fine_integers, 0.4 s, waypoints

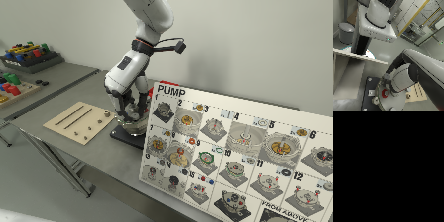R 488 -28 1000, 0 0 -100, -79 62 0, 9, tips 22 45 177, 22 87 178, 9 64 89, -15 61 79, -31 59 73. Camera 136 -216 1321, 76 17 -63, 18 -98 -5
48755,-2796,100020,13707,-28214,40,900,2178,4510,17663,2230,8695,17816,935,6387,8931,-1470,6075,7938,-3095,5926,7256

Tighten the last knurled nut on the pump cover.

48645,-2814,100043,13729,-28211,42,1310,2181,4166,17689,2212,9039,17830,927,6394,8929,-1468,6096,7882,-3006,5877,7309
